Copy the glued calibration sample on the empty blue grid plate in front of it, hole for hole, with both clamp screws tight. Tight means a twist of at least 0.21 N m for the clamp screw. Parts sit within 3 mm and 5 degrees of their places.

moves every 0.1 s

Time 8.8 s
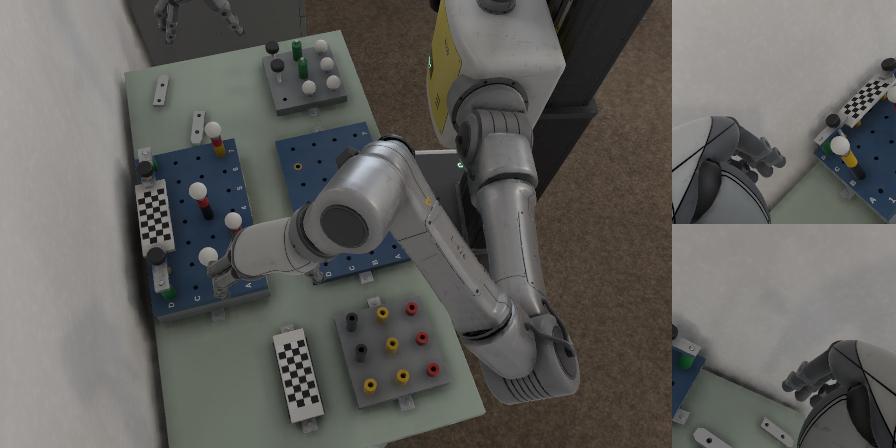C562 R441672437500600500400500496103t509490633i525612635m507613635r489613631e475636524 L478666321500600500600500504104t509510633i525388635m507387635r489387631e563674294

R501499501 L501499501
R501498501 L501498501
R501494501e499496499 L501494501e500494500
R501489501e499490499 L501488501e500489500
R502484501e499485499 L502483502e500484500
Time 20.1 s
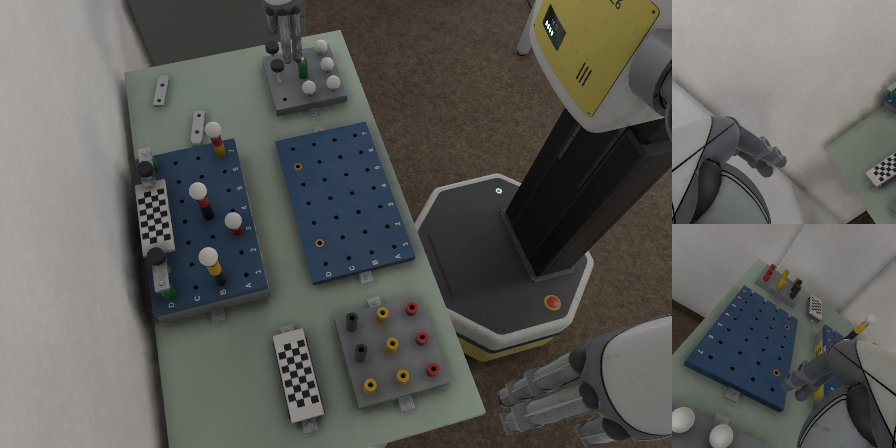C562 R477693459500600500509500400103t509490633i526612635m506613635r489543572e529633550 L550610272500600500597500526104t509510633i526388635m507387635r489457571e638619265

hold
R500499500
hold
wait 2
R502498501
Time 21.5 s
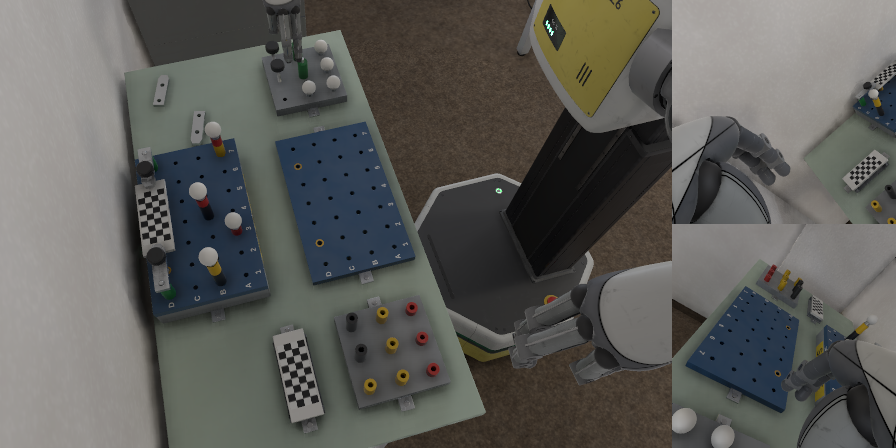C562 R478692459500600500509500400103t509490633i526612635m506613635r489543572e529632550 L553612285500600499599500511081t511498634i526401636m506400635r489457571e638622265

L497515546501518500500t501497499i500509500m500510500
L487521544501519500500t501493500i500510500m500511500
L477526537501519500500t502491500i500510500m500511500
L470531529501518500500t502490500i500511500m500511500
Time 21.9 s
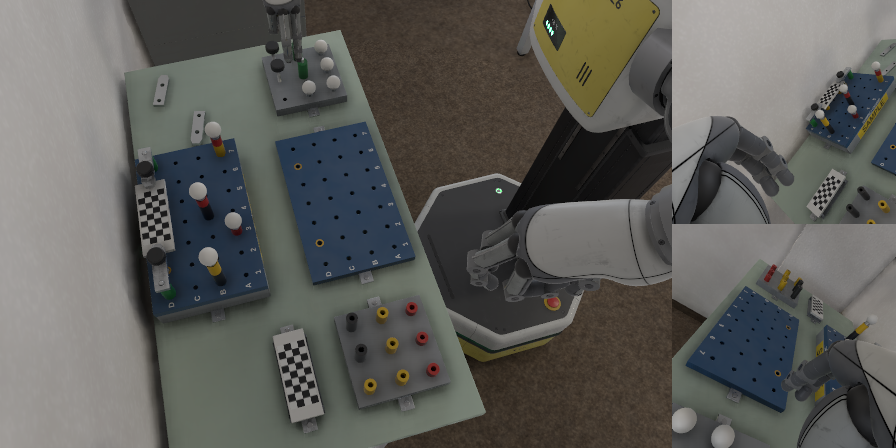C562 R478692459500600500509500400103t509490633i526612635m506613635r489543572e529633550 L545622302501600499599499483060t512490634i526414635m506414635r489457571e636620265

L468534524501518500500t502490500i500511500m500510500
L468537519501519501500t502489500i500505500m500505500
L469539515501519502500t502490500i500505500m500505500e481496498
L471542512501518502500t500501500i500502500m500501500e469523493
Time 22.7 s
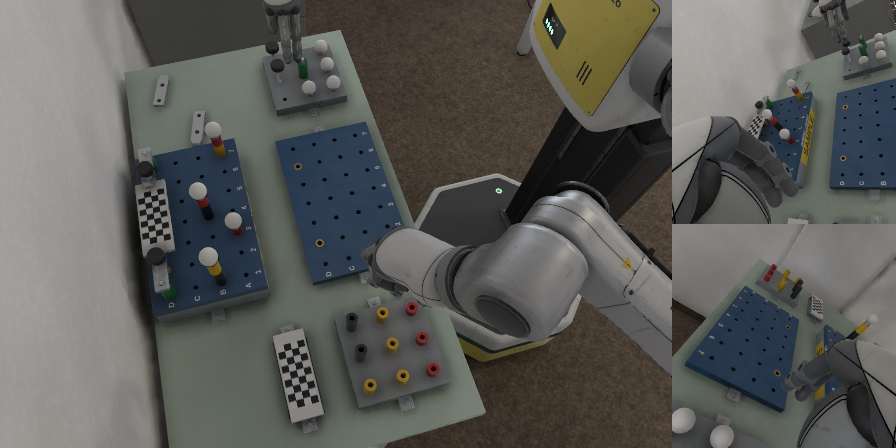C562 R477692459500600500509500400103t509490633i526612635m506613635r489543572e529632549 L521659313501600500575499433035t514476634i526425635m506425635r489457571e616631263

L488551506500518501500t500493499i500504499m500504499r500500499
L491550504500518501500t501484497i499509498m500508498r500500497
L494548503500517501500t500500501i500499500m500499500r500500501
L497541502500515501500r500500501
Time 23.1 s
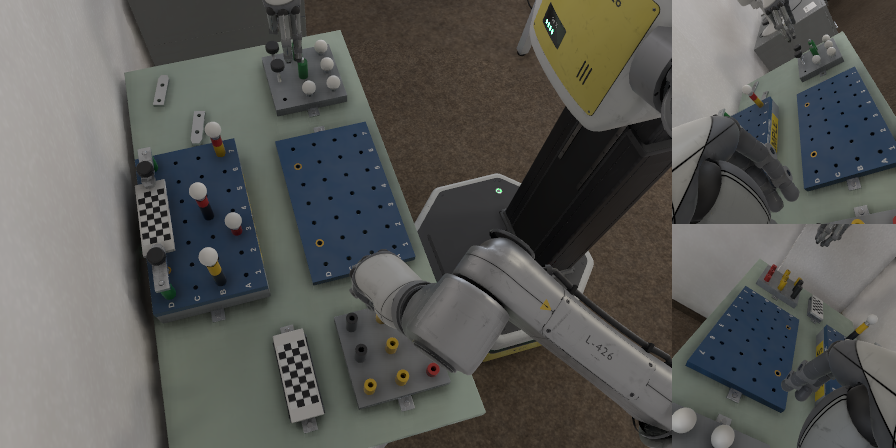C562 R478692459500600500509500400103t509490633i526612635m506613635r489543572e529632550 L517681315501600500555500416024t515469633i525428635m506428634r489457571e610647265

L499533501500512501500
L500526500500509500500
L500521500499507500500
L501512501499504500500
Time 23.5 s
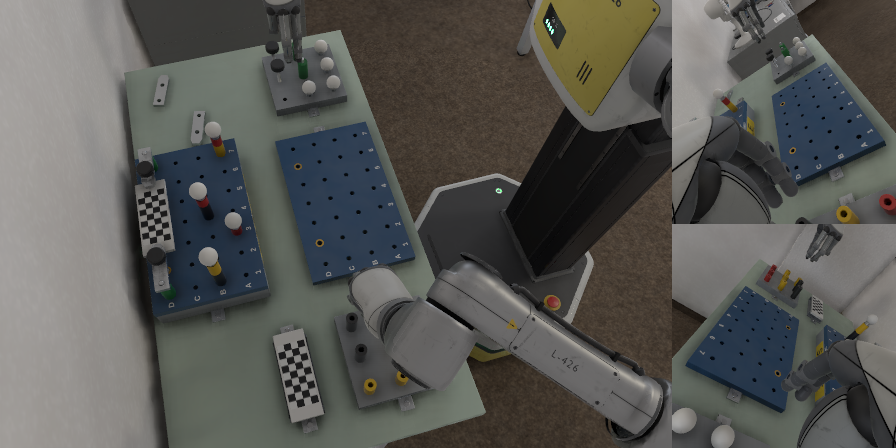C562 R478692459500600500509500400103t509490633i526612635m506613635r489543572e529632550 L516692315501600500543500410031t515473634i526425635m506426635r489456571e607654267

hold
hold
hold
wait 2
L502498499
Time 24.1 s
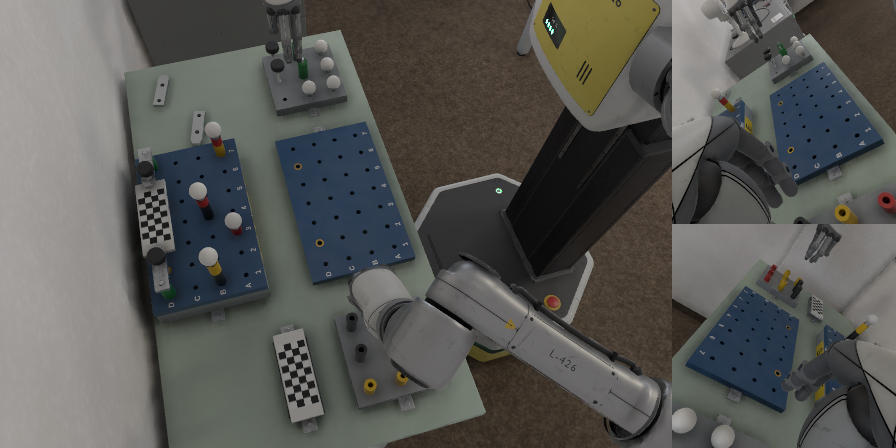C562 R478692459500600500509500400103t509490633i526612635m506613635r489543572e529632550 L517692315501600500543499410031t515473634i526425635m506426635r489456571e607655267

hold
hold
hold
hold
Le498485496
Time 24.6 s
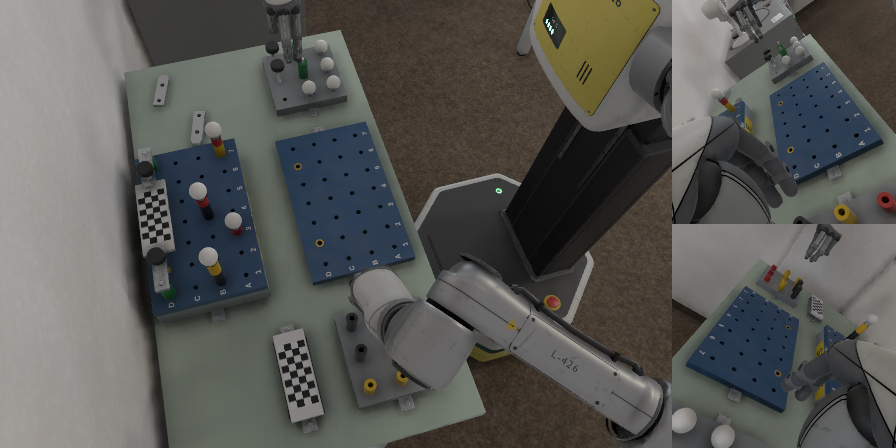C562 R478692459500600500509500400103t509490633i526612635m506613635r489543572e529632550 L517692315501600500543500410031t515473634i526425635m506426635r489456571e607654267

L501499501e498470493
Le499464493
Le498465495
L501499500e496468497
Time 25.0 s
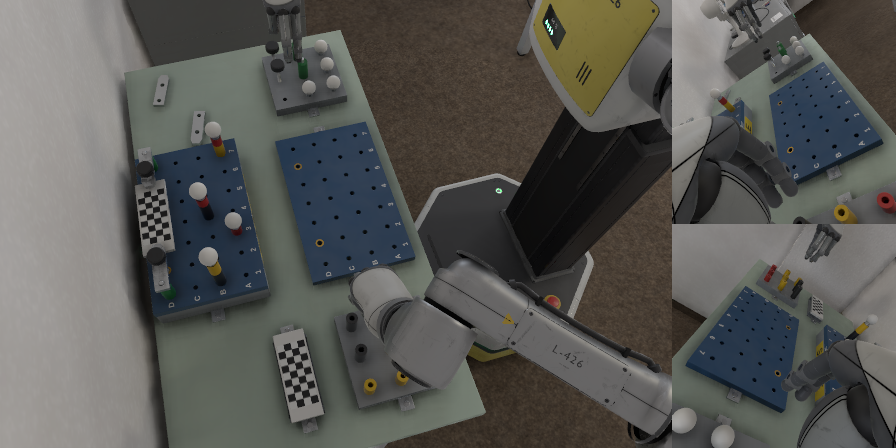C562 R478692459500600500509500400103t509490633i526612635m506613635r489543572e529632550 L517692315501600499543499410032t515473634i526425635m506426635r489456571e607640264

Le496470498
hold
hold
hold
hold
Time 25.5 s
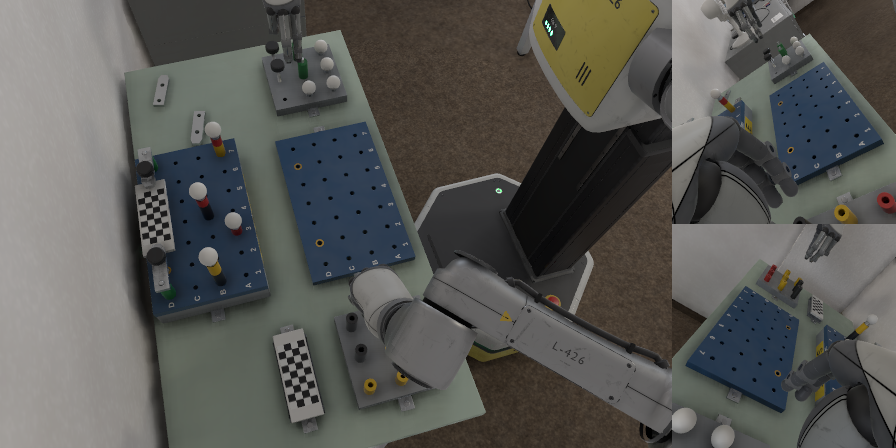C562 R478692459500600500509500400103t509490633i526612635m506613635r489543572e529632550 L517692315501600500543499410032t515473634i526425635m506426635r489456571e607632264

L501499500
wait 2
R503499503500503500500t501505501i500496501m500496500 L503501506
R505500506500506500500t501509501i500493501m500493500 L505503512500498500500
R507504509500509500500t502511500i500490500m500491500 L506510516500496501500
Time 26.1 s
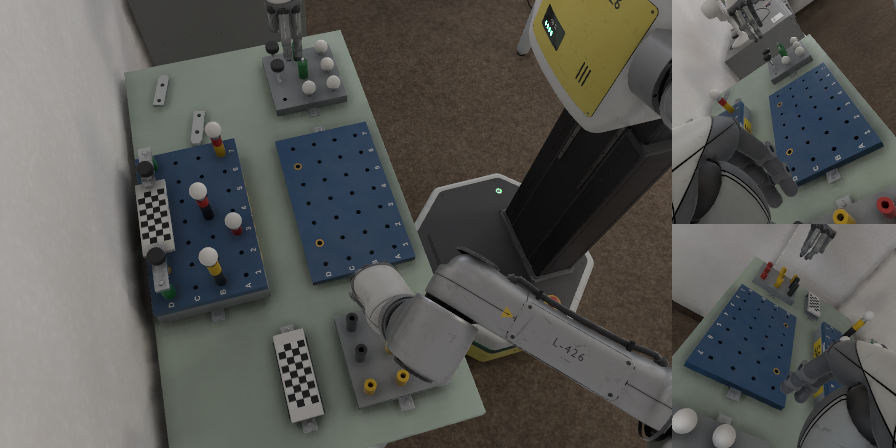C562 R478692460500600500505500400096t510495634i526607636m506609635r489543572e531631551 L517693317501600500544499410032t515473634i526425635m506426635r489456571e607632264

R507509510499512500500t502510500i500490499m500490500 L506518517500495501500
R506514510500515501500t502509500i500491499m500490500 L505528515501493500500
R505519508500517501500t502509500i500491500m500489500 L504534510501493500500e501517501
R504521505500518500500t502510500i500490500m500489500 L503533506500494501500e502516501
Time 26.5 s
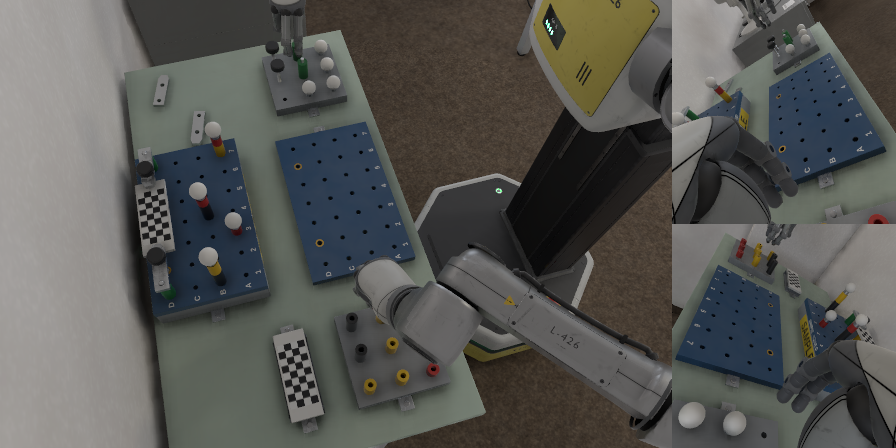C562 R481698464500600500483500401070t512508634i526594635m506595635r489543572e537629555 L519704323501600500552500415032t515473634i526425635m506426635r489456571e608638264

R503521503500518500500t502511500i500490500m500489500 L502528503500495501500
R503518502500515501500t502510500i500490500m500490500 L502522501500496501500
R502515501500512501500t502509500i500490500m500490500 L501515500
R502514500499508501500t500499500i500499500m500499500 L501507500
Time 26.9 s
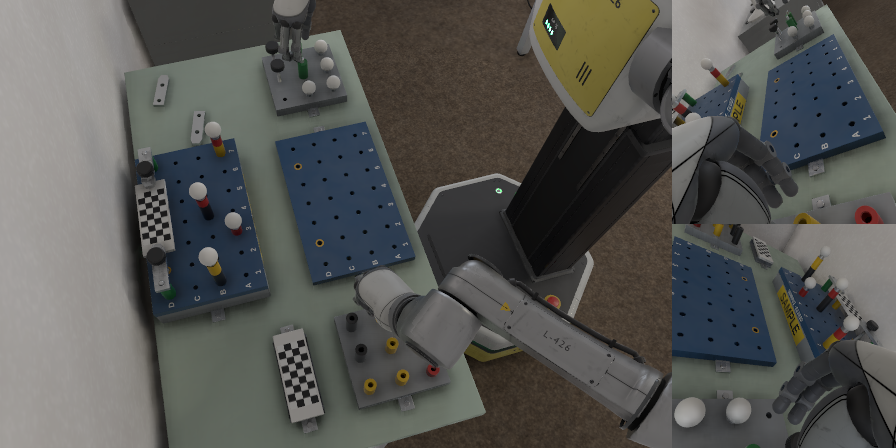C562 R481707465500600500461500408043t514521634i526581635m506581635r489543572e540633557 L519714324500600500557500418032t515473634i526425635m506426635r489456571e608643264

R501512500499504501500t500503500i500498500m500498500r500500499
R501507500500502500500t500499500m500498500r500500499
Rt501504500i500495500m500495500r500500501
Rt501504500i500496500m500496500r500500501
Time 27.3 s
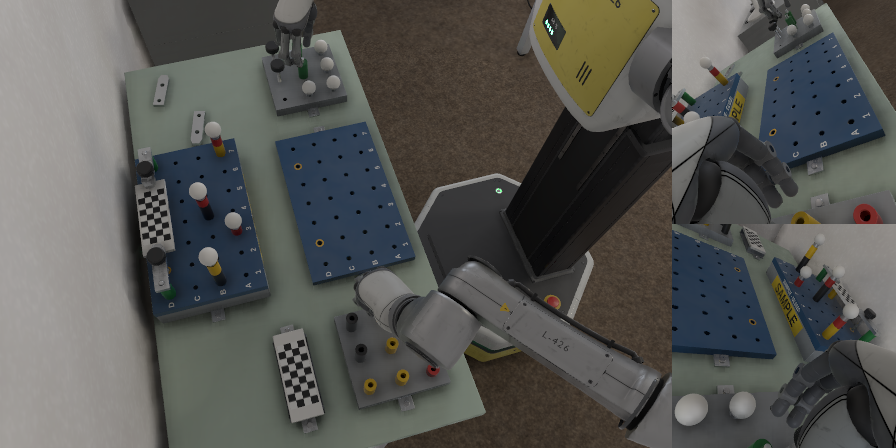C562 R481710465501600500457500410040t514522634i526578635m506578635r489543571e541636557 L519715324500600500557500418032t515473634i526425635m506426635r489456571e608644264

Ri500499500m500498500r500500499
Rt500500501i500499500m500499500r500500499 L501500500
R501503501500500501500t500499500 L501503501
R501508501t500505499i500497500m500497499r500500499 L501508501500499499500t501496500i500501500m500501500
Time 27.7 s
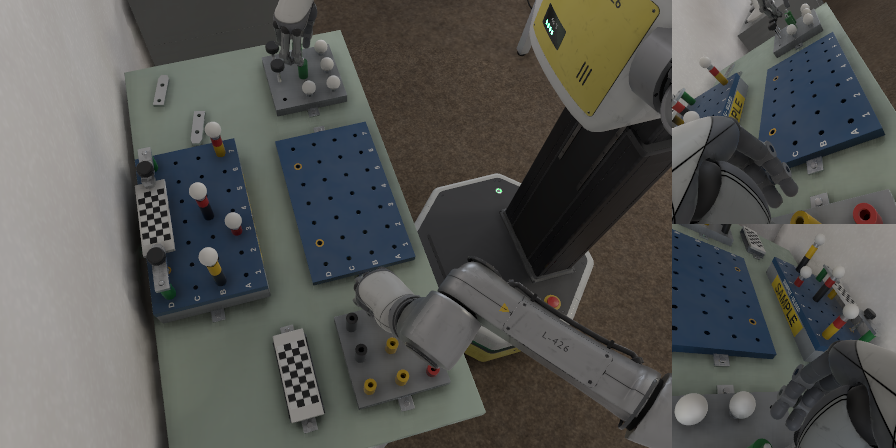C562 R481711465500600500457500410035t514524635i526576635m506576635r489543571e541636557 L519715324500600500557500418032t515473634i526425635m506426635r489456571e608644265

R501517501t500503500i500499500m500499500r500500501 L500513500t501493500i500504500m500504500
R501522500t501504500i500496500m500496500 L500515500i500504500
R501518500t501503500i500495500m500496500 L501513500t501495500i500504500m500504500
R501511500t501504500m500495500 L501509500t501496500i500504500m500504500
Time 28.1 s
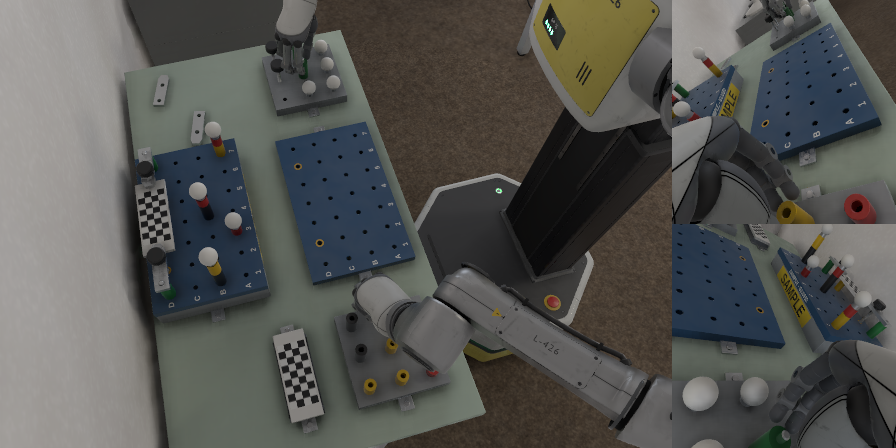C562 R481719465500600500457500410026t515529634i526571635m506572635r489543572e541642556 L519721324501600500558500418020t516466634i526430635m506430635r489456571e608648265

Rt501504500i500495500m500496500 L502504500t501496500i500504500m500504500
Ri500495500m500496500 Lt501495500i500505500m500504500
Rt501504500i500495500m500495500 Lt500501500i500505500m500504500
Ri500495500m500496500 Lt500499499i500501500m500499500
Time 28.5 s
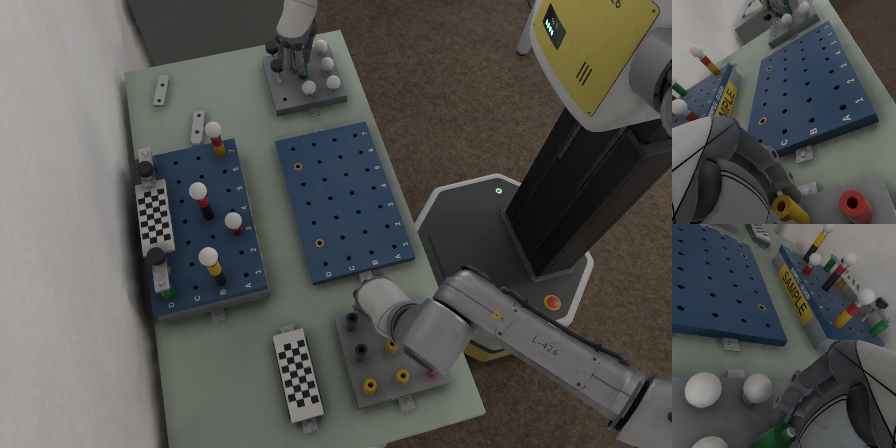C562 R481720465500600500457500410017t516533634i526566636m506566635r489543572e541643556 L520723324501600500558500418014t516464635i526434636m506434635r489456571e608649265

Rt500499500i500499500m500495500 Lt501493498i499501499m500500499r500500499
Rt500503499i499498499m500499499 Lt501490497m500501499r500500497
Rt501507498i499497499m500499499r500500497 Lt501494498r500500497
Rm500500499 Lt500496499i500504499r500500497
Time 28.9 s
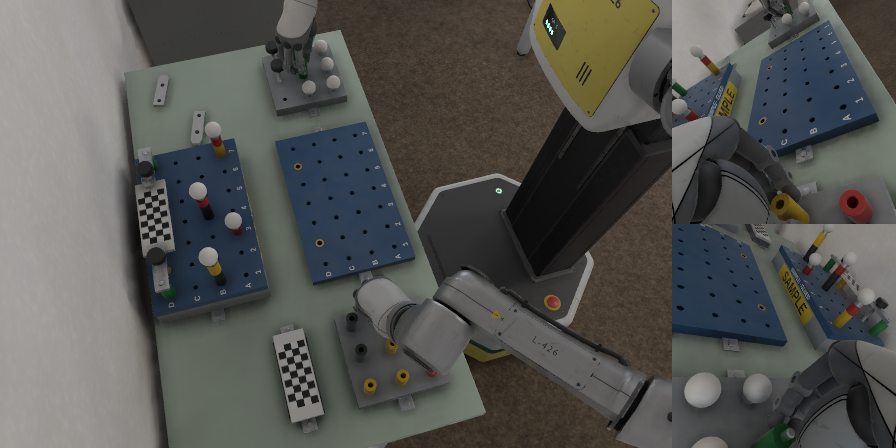C562 R481720465500600500457500410016t516532634i526565635m506564635r489543571e541643556 L519723324501600500558500418013t516462634i525433636m506433635r489456569e608649265

Rt500505499i500498499r500500497 L500498501t500496499r500500497
Rt500504499r500500497 L500493501r500499497
Ri499497499r500501497 L500487501
Rt500504499 L499481504t500494499
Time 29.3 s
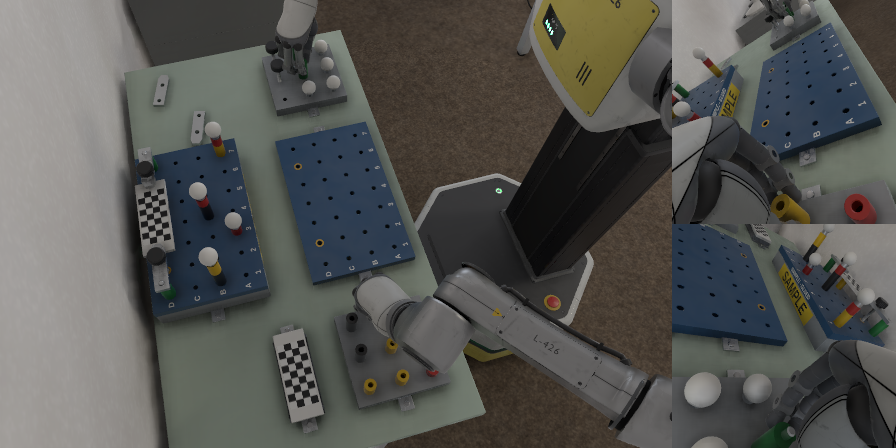C562 R481720465500600500457500410015t516534634i526565635m506565635r489543567e541643556 L519721324500600500558500418013t516463634i526434635m506434635r489456565e608647265

L495478510500501500500t500494499r500499499
L486481523
R501500500500499500500t500505499 L478487536500502500500t500494498i499503499
Rt500505499m500498499r500500499 L474492544500502500500
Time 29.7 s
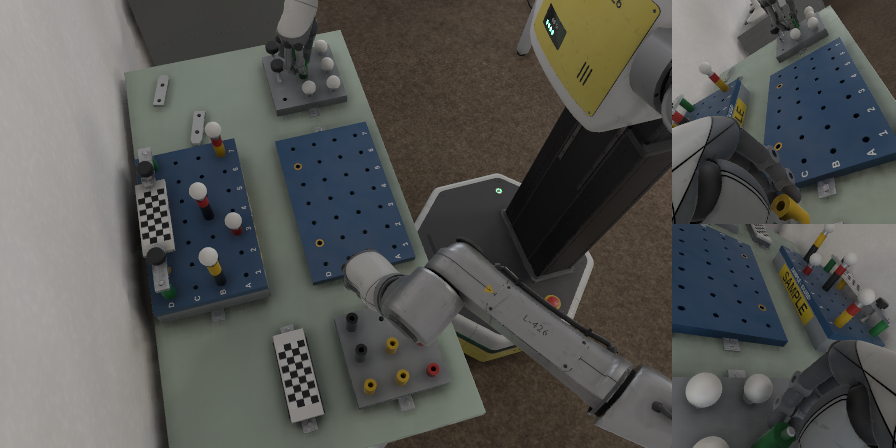C562 R481720465500600500458500409015t516533634i525565636m506565635r489544566e541643556 L515713331501600500557500418013t516463634i526434635m506434635r489455564e599649267

Rt500505499 L472495547500502500500
R501499501t500505499 L472498547500502500500
L472499547500503501500
Rt500505499 L472501547
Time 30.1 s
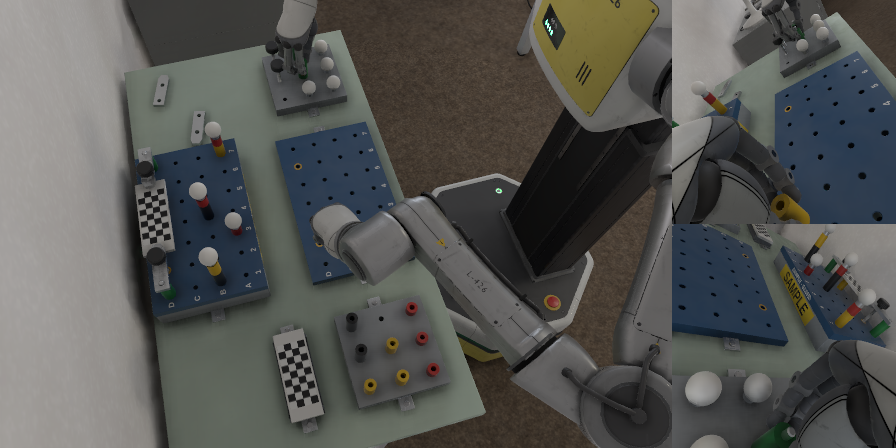C562 R481720465500600500458500409015t516534634i525565635m506565635r489544565e541643556 L501712354501600500553499415013t516462634i526433635m506434635r489455564e580658276

Rt500505499r500501499 L473503545501502501500
Rt500505499 L478507539501502501500e465512527
Rt500506499i500496499 L482511531500502501500
L490514518t500495499
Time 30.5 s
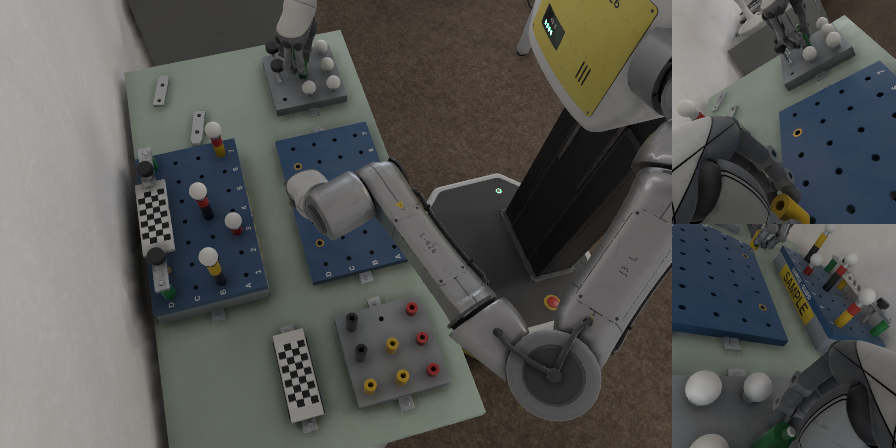C562 R481720466500600500458500409015t516534634i526565636m506565635r489545564e541643556 L490715371502600500550499414013t516462634i526433635m506434635r489455564e564664288

L497514507
Rt500505499 L501509500
hold
Rt500505499
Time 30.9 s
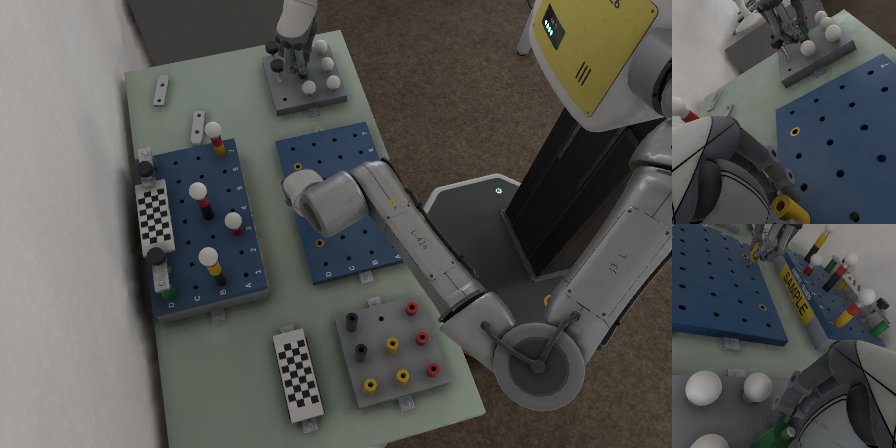C562 R481720466500600500458500409014t516534634i526565636m506565635r489545564e541643556 L489719373501600500550500414013t516463634i526433635m506434635r489455564e563667290

Rt500505498
Rt500505498 L501500500
Rt500505499 L501501499
Rt500505499m500498500 L501503499
L501503499
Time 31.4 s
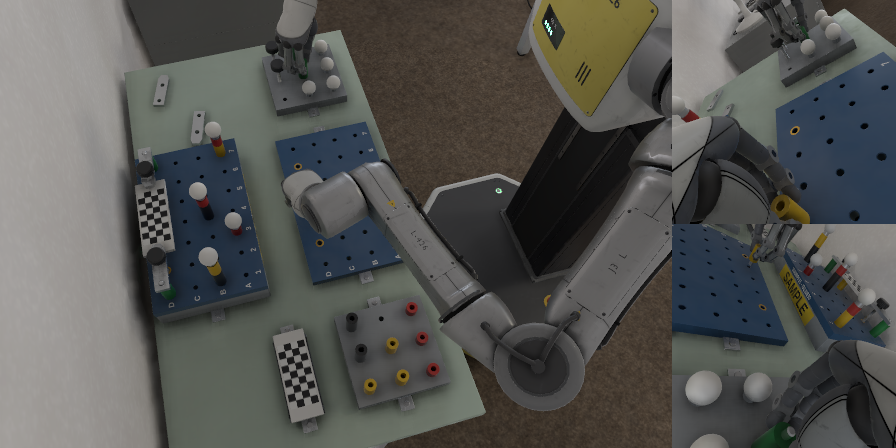C562 R481720466500600500458500409015t516534634i526565636m506565635r489545564e541643556 L489720373501600500550500414013t516463634i526433635m506434635r489455564e563667290

Rt500506499 L501503499
Rt500506499 L501504499
Rt500506498 L502506500
Rt500505498 L502507499
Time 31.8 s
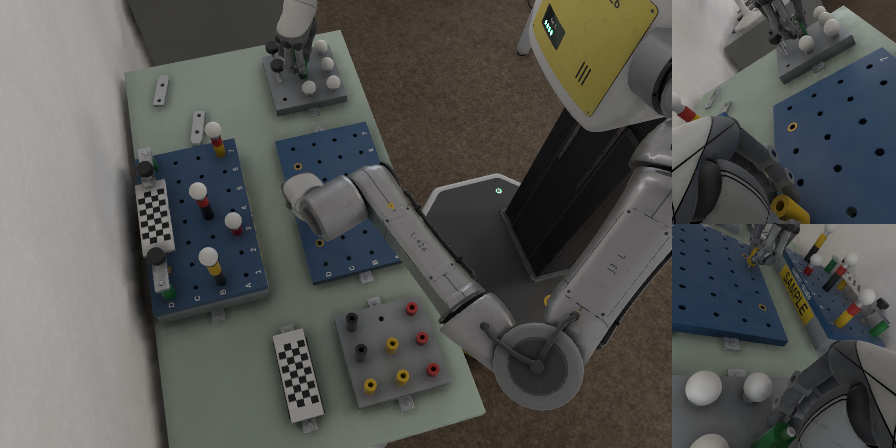C562 R481720466500600500458500409014t516534634i526565636m506565635r489545564e541643556 L489722373501600500550500414013t516463634i526433635m506434635r489455564e564668290

Rt500505499 L502507498
Lt500495498
Rt500506499 Lt500495498
L501500499t500495498
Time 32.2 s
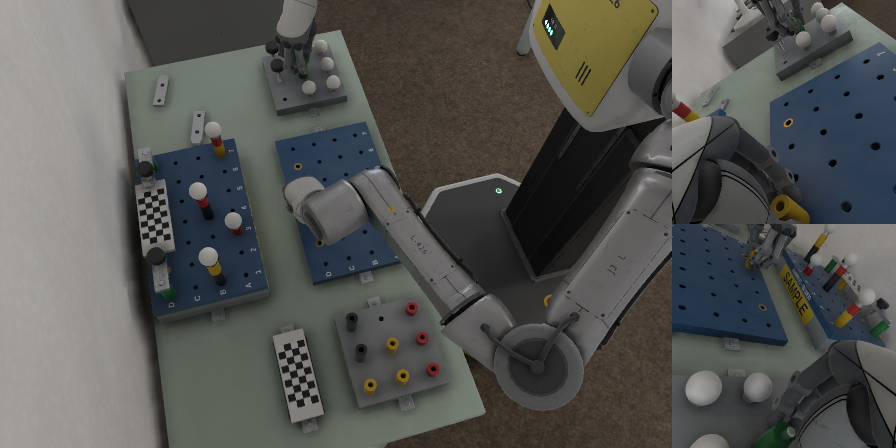C562 R481720466500600500458500409014t516534634i526565636m506565635r489545564e541643556 L489724372501600500550500414013t516463634i526433635m506434635r489455564e564669290

Lt500495499
Lt500495499
Lt499495499
Lt500495499
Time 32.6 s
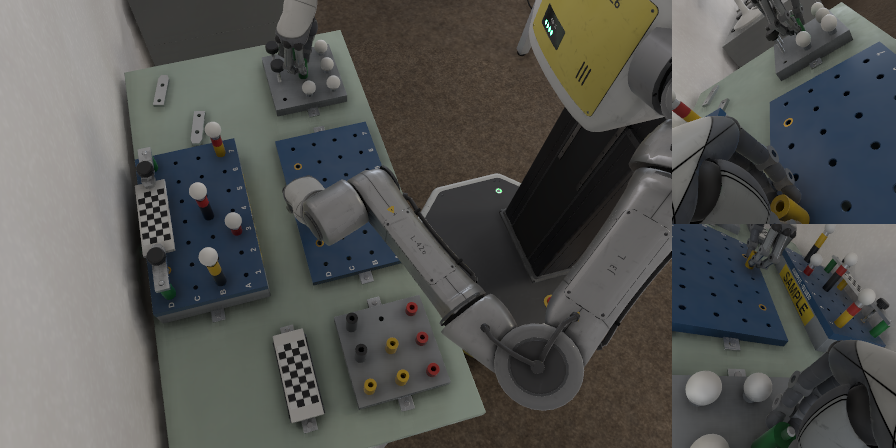C562 R481720466500600500458500409014t516534634i526565636m506565635r489545564e541643556 L489724372501600500550500414013t516463634i526434635m506434635r489455564e564669290

L501500499t499495498
Lt499495498
Lt499495498
Lt499495499
Lt499495499
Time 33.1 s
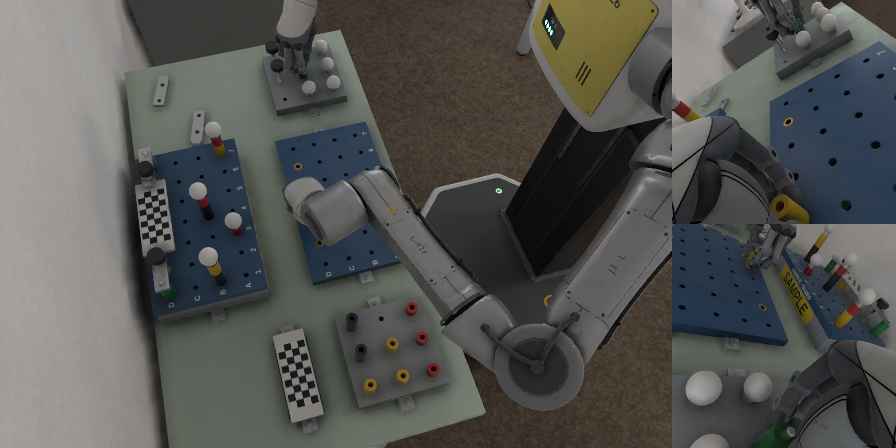C562 R481720466500600500458500409014t516534634i526565636m506565635r489545564e541643556 L489725372501600500550500414013t516463634i526434635m506434635r489455564e564670290

R501496499 L501499499500499500500t500497500i500502500m500501500
R501490499 L501499499500497500500t500500499i500499500m500499500
R501482499
R502476497 L502500500500500500500t500501500m500499500
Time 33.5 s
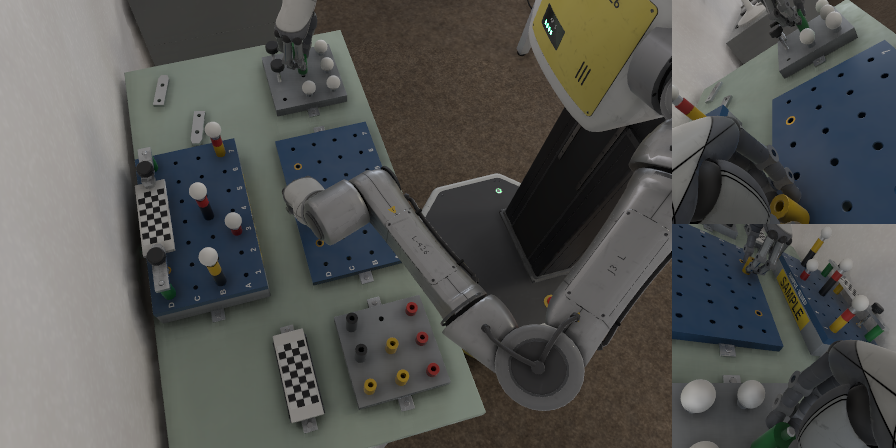C562 R481715465500600500458500409014t516534634i526565636m506565635r489545564e541640557 L489725372501600500553500415015t516464634i526432635m506433635r489455564e565670290

R501473488501498500500 L502495500500502500500t500501500i500499500m500499500
R499474473501496500500 L501487499500502500500t500502500m500498500
R497481459500496500500 L502479496t499505500i500495500m500495500
R496491451500496500500 L506472490t499508500i500494500m500494500r500501503
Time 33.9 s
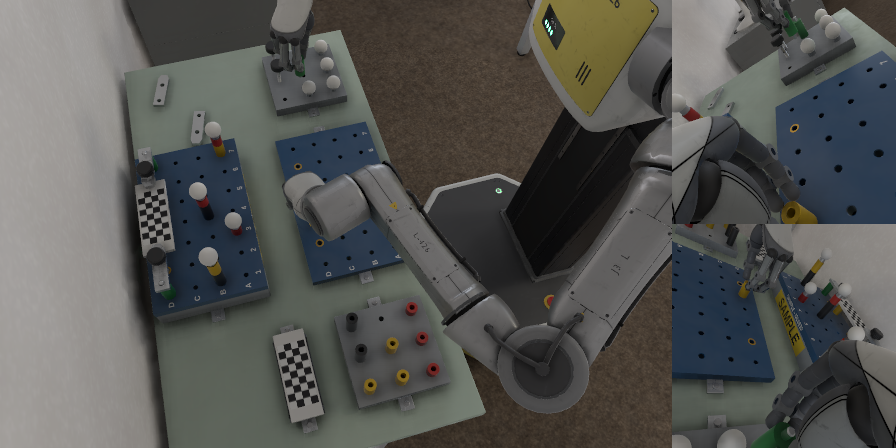C562 R480706455500600500462500407014t516534634i526565636m506565635r489545564e534641553 L489720372501600500551500414020t516466634i526430635m506430635r489455564e564667289

R496497446500495500500 L512471479r500501505
R497499444500495501500 L520476465500499500500r500501505
R497499445499496501500 L525483456501498500500r500501504
R497501446499496501500 L527489452501498500500
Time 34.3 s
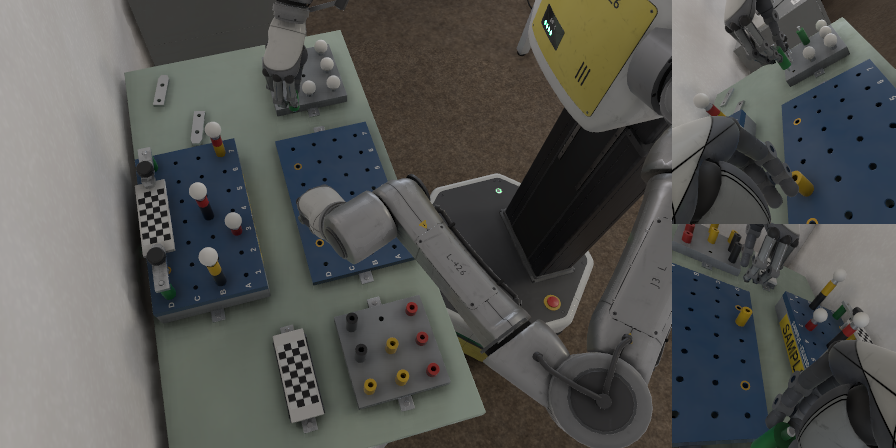C562 R478706429500600500469500405014t516534634i526565636m506565635r489545564e520654537 L498709356500600501552500415031t515472634i526425635m506426635r489456570e575658279

R498508454500496500500 L527493451500498500500
R498518467500496500500 L527496451
R499522482499497501500 L528498452500499499500
R500520494 L528499452500498499500
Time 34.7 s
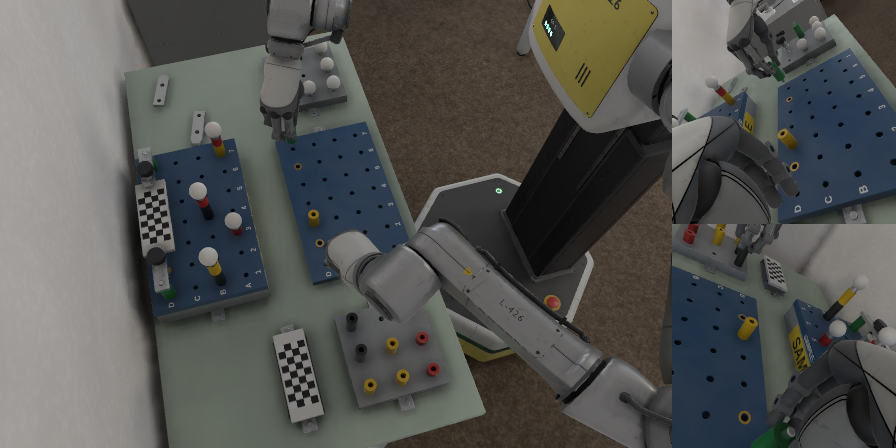C562 R477714416500600500474500403014t516534634i526565636m506565635r489545564e513662524 L509708335500600501554501416031t515473634i526425635m506426635r489457571e594649268

R501514500 L527500452
L527502453500498500500
L524505457
L520509464499499499500
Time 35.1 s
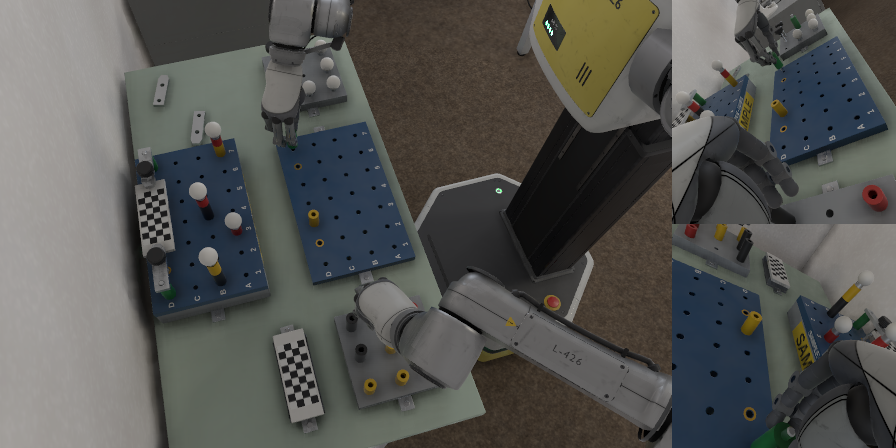C562 R477717416499600500474500403014t516534634i526565636m506565635r489545564e514665523 L520709315499600501556501417031t515473634i526425635m506426635r489457571e611639264

L514513475499499499500e511494499
L507515488e503501500
L503512497
L501506501
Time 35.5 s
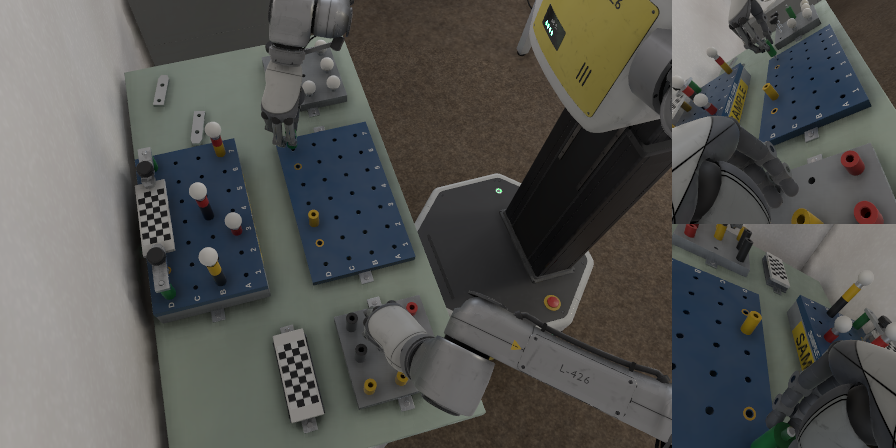C562 R477717416499600500474500403014t516534634i526565636m506565635r489545564e514665523 L523715310500600500557500418031t515473634i526425635m506426635r489457571e615638263

hold
hold
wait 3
L501498502
hold
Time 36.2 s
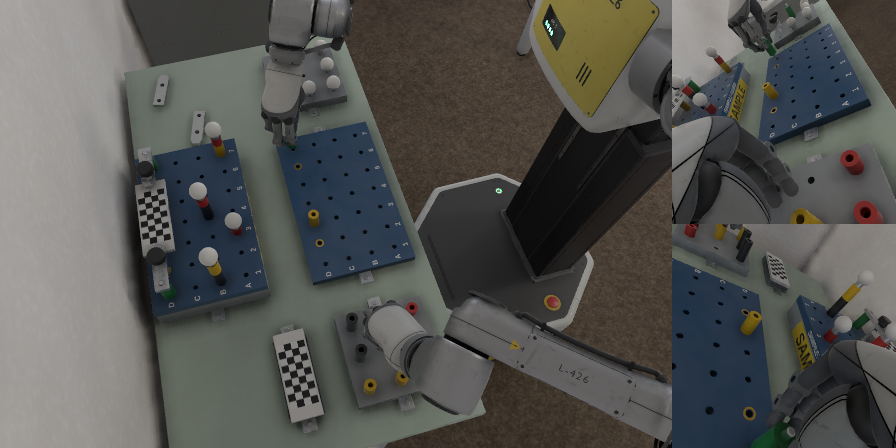C562 R477717416499600500474500403014t516534634i526565636m506565635r489545564e514665523 L523715311500600500557500418031t515473634i526425635m506426635r489457571e615638263

hold
hold
R501500502 L500503501
R501502502 L500507502500499500500i500502500m500501501
R501503502 L501511502t501496501i500505500m500504501
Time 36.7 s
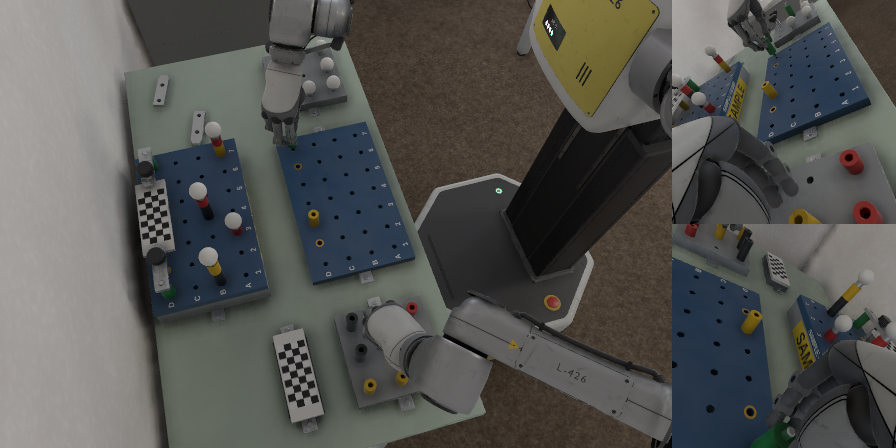C562 R477717416499600500474500403014t516534634i526565636m506565635r489545564e514665524 L523716311500600500557500418031t515473634i526426635m506426635r489457571e614639263

R501503501 L501514501i500505500m500505500
R501504501 L501513501t501496500i500505500m500506500
R501506501 L501509501t501495500i500505500m500506500
R501507501 Lt501495500i500505500m500505500
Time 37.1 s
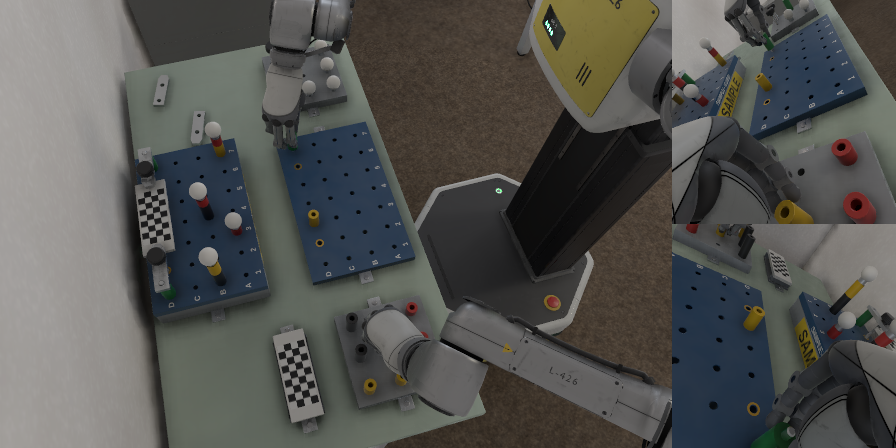C562 R477719417499600500474500403014t516534634i526565636m506565635r489545564e514666523 L523722311500600500558500418019t516467634i526433636m506433636r489457571e614643264

R501507501 L501500501t501496500i500506500m500506500
Lt500500499i500506500m500506500
Li499500500m500503500
Lt501493499i499502499m500501499
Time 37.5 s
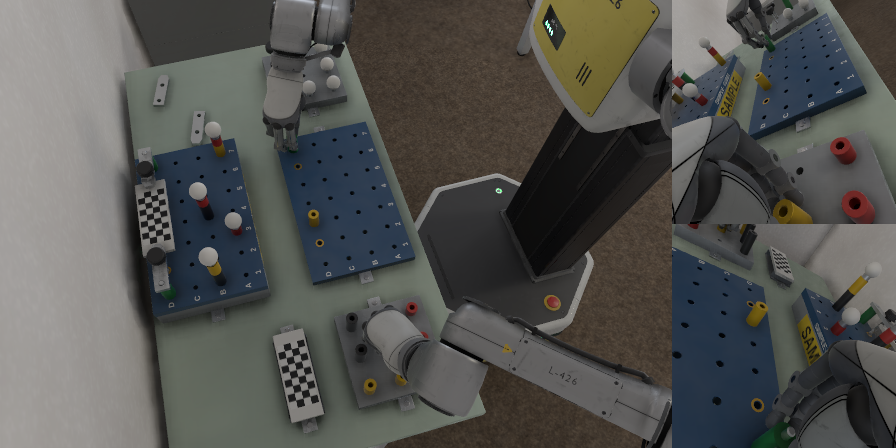C562 R477721417499600500474500403014t516534634i526565636m506565635r489545564e515667523 L523723311500600500558500418014t516467634i527437636m506438636r489457571e614643264

Lt501490498i499503498m500501498r500500497
Lt501493499i499503499m500500499
Lm500501499r500500497
R501500501500499500500t500504499i499498499m500498499 L501498501r500499497
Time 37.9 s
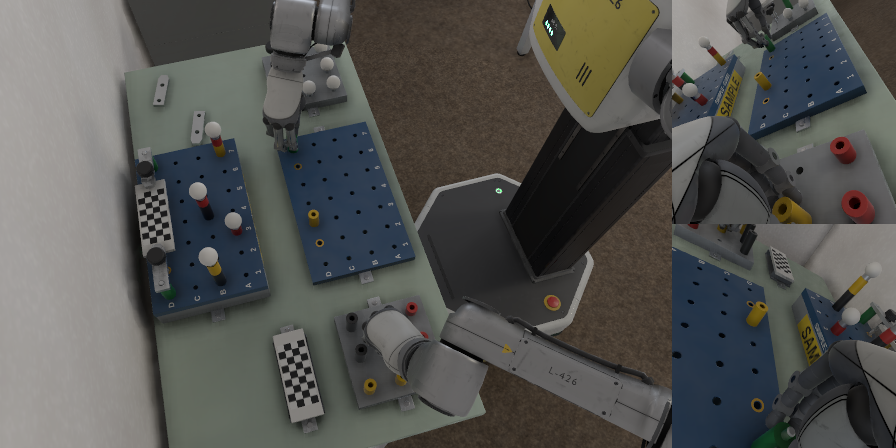C562 R477721417499600500474500403014t516534634i526565636m506565635r489545564e515667523 L523723311500600500558500418013t516465634i526435636m506437635r489457568e614643264

R501500501500498500500t500501500i500499500m500499500 L501492501t500495499m500502499
R501499501500497500500t500499500i500501500m500501500 L500485501
L499479505
R501498501500501500500t500499500i500501500m500501500 L497476511
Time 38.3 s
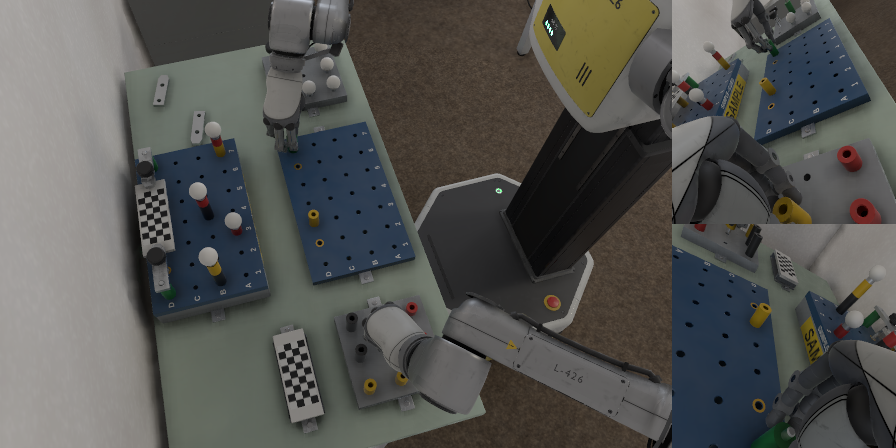C562 R477721417499600500477500403017t516533634i526566636m506566636r489545564e514666523 L522717311500600500558500418013t516465634i526435636m506437635r489456566e614640264

R501492501500502500500t500499500i500501500m500501500 L490478524500501500500
R501485501500502500500t500497500i500503500m500503500 L483482538500502500500r500500499
R500476502t499494500i500507500m500507500r500499502e494484502 L478488547t500494498
R500471507500500500500t499494500i500508500m500508500r500499505 L477492551500501500500t500494498
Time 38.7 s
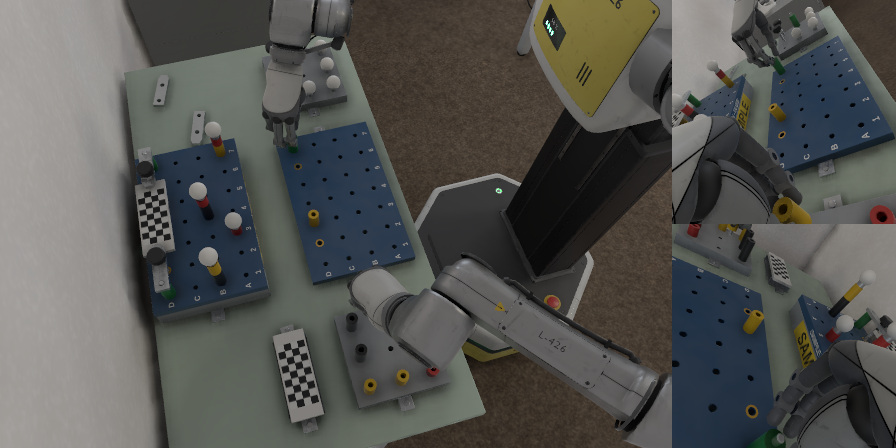C562 R477717417499600500475500403021t515530634i526568636m506568636r489545564e513663524 L517710323500600500556500417013t516465634i526435636m506437635r489456565e605644265

R501470521500498500500r500499505 L477494551500502500500t500494498i500505498
R501474536500496500500t500499500r500499504 L477496552t500494498
R501481546500496499500r500499503 L477497552500501501500t500494499r500499499
R502488552500496499500i499500500 L477498552500501501500t500494499i499504499e455520523
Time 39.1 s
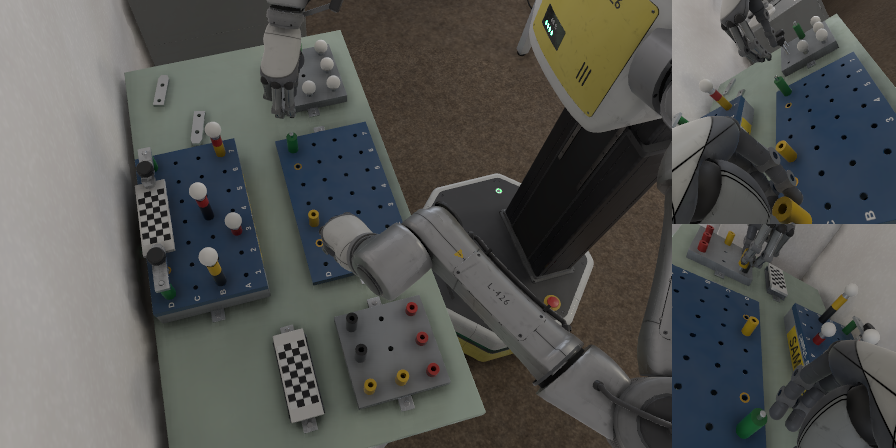C562 R477705430499600500479500402033t514526634i526575636m506575636r489543570e517651535 L505709348501600500554499416012t516465634i527436635m506437635r489455564e586654272

R502492553500496499500r500500501 L477499551501502501500t500494499
R501495554500496499500 L477500551t500494498
R501497554500496499500 L477501550500501501500t500494498
R501499553500496499500 L477502550500501501500t500494498
